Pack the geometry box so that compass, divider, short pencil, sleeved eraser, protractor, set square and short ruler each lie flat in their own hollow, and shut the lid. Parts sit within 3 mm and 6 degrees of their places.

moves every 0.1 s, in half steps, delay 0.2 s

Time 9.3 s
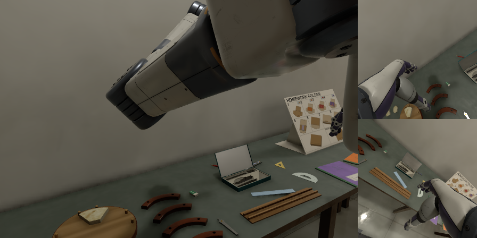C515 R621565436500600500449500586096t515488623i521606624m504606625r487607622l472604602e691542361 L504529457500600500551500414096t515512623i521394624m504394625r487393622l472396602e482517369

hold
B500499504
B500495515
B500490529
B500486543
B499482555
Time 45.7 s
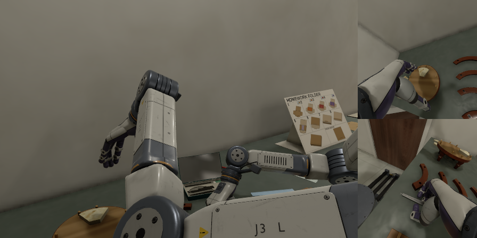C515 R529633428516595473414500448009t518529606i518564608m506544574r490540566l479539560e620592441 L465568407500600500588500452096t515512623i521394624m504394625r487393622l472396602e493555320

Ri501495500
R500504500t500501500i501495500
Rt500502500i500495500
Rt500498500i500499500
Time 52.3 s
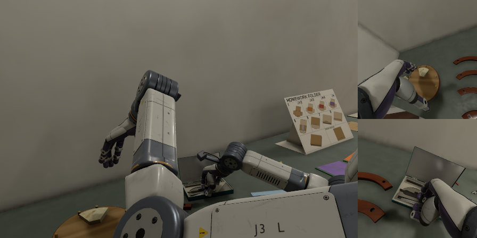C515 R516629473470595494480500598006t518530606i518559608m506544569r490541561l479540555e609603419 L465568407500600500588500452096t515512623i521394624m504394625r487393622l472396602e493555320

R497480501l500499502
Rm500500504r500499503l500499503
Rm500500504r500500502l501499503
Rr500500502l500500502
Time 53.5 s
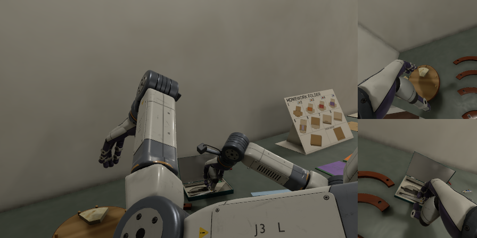C515 R519620466477597493480502598005t518532606i518561608m507543574r490540566l478539560e608603419 L465568407500600500588500452096t515512623i521394624m504394625r487393622l472396602e493555320

R508512477499500491500
hold
hold
hold
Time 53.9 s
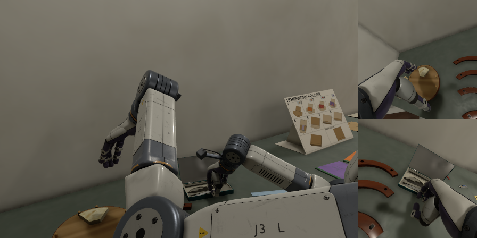C515 R522621459484598491481506598005t518532606i518561608m507543574r490540566l478539560e608604415 L465568407500600500588500452096t515512623i521394624m504394625r487393622l472396602e493555320

Rt498488500i498512499
Rt497482506i497523508
Rt498479514i497530517
Rt499473517i499532514
Rt502473510i500521506
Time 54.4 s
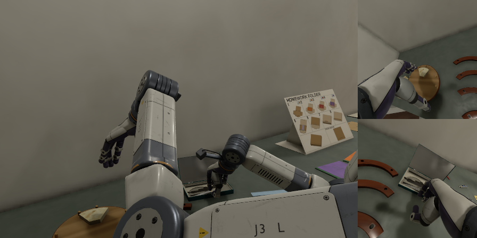C515 R522621459484598491481506598021t516522608i517573610m507543574r490540566l478539560e608604416 L465568407500600500588500452096t515512623i521394624m504394625r487393622l472396602e493555320

Rt501480503i501510500
Rt499491499
Rt498497499
hold
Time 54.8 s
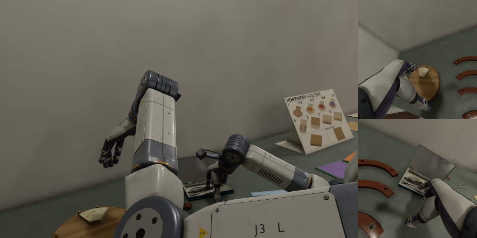C515 R521621459484598491481506598068t517491624i515605624m507543574r490540566l478539560e608604416 L465568407500600500588500452096t515512623i521394624m504394625r487393622l472396602e493555320

hold
hold
hold
hold
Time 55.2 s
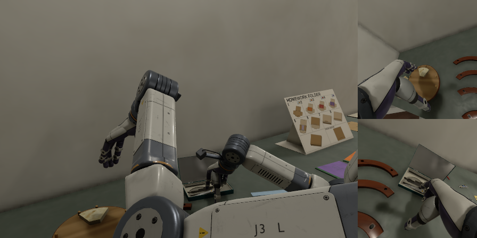C515 R521621459484598491481506598072t515488623i516605624m507543574r490540566l478539560e608604416 L465568407500600500588500452096t515512623i521394624m504394625r487393622l472396602e493555320

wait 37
R502504501
R504512501497498501500e511498506
R504516501
R504514501
R502508501
hold
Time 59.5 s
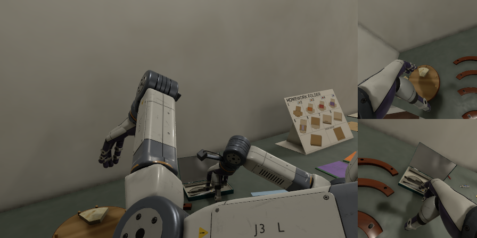C515 R522623459484598490480507598072t515488623i516605624m507543574r490540566l478539560e609604416 L465568407500600500588500452096t515512623i521394624m504394625r487393622l472396602e493555320

Ri499500500
hold
Ri499500500
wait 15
Ri499501499
hold
hold
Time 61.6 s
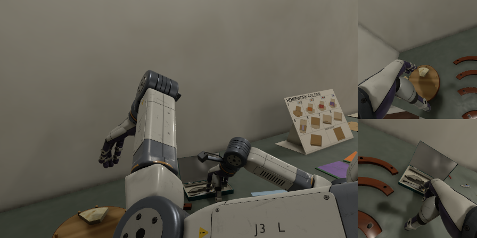C515 R522624459484598490480507598072t515488623i515605624m507543574r490540566l478539560e610604416 L465568407500600500588500452096t515512623i521394624m504394625r487393622l472396602e493555320

R500502500i500502499
Ri500503499
hold
hold
Ri500503499
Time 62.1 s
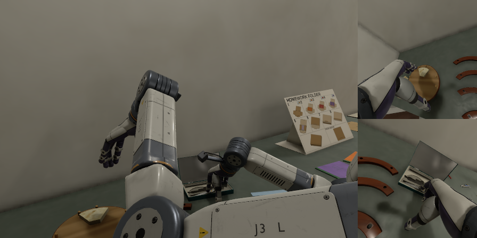C515 R522624459484598490480507598071t515488623i515604624m507543574r490540566l478539560e610604416 L465568407500600500588500452096t515512623i521394624m504394625r487393622l472396602e493555320

Ri500502499
hold
hold
hold
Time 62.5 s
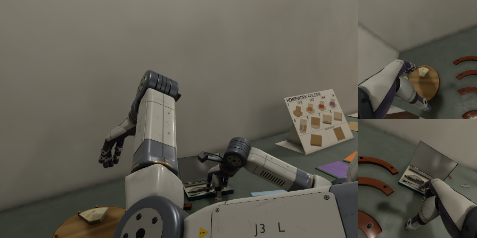C515 R522624459484598490480507598072t515488623i515607623m507543574r490540566l478539560e610604416 L465568407500600500588500452096t515512623i521394624m504394625r487393622l472396602e493555320

hold
Ri500499500
R500502500
R498502499
Ri500499501
R496502499i500498501
R496502499
R496502499i500497500
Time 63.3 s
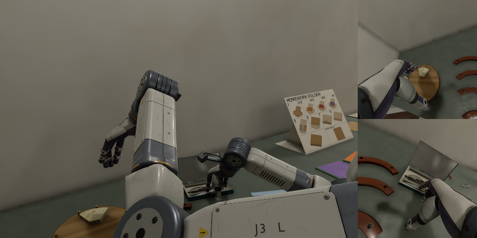C515 R522624459484598490480507598072t515488623i515607623m507543574r490540566l478539560e610604416 L465568407500600500588500452096t515512623i521394624m504394625r487393622l472396602e493555320

Ri500496501
Ri500495501
Ri500494502
Ri500493502
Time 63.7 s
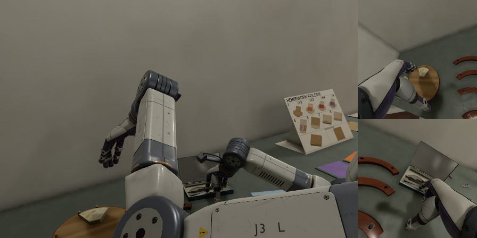C515 R521624459484598490480506598071t515488623i515605623m507543574r490540566l478539560e609604416 L465568407500600500588500452096t515512623i521394624m504394625r487393622l472396602e493555320

Ri500492502
Ri501491502
Ri501491502
Ri501491502
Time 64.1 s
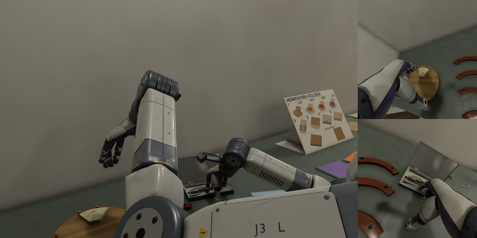C515 R521624459484598490480506598069t515488623i515601624m507543574r490540566l478539560e609604416 L465568407500600500588500452096t515512623i521394624m504394625r487393622l472396602e493555320

Ri500492502
hold
hold
hold
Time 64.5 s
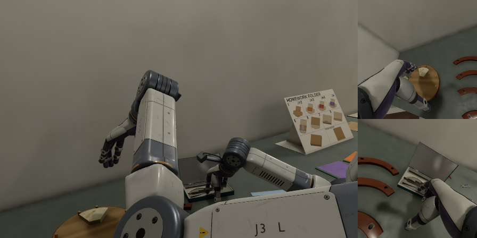C515 R521624459484598491480506598067t515488623i516596626m507543574r490540566l478539560e609604416 L465568407500600500588500452096t515512623i521394624m504394625r487393622l472396602e493555320

Ri500496501
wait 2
Ri499497500
hold
Ri499498500
R500500500500500500500
R502496501
R506494500498500499500
R521492501i500499500
R537492504
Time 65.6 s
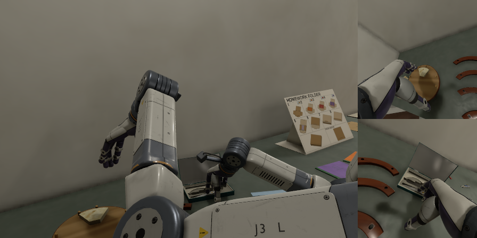C515 R521624459484598491480506598066t515488623i515595626m507543574r490540566l478539560e609604416 L465568407500600500588500452096t515512623i521394624m504394625r487393622l472396602e493555320

R549494506i501500500
R550500507i500503500
R539504505i500508498
R521508505i500510498
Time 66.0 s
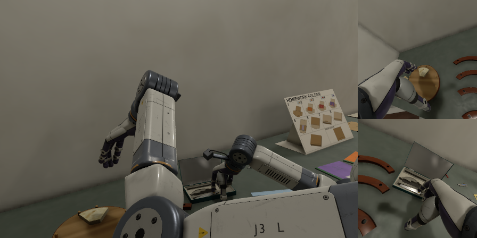C515 R528622460484598490480507598066t515488623i515594626m507543574r490540566l478539560e614605416 L465568407500600500588500452096t515512623i521394624m504394625r487393622l472396602e493555320

R508508503
Ri500504499
hold
hold
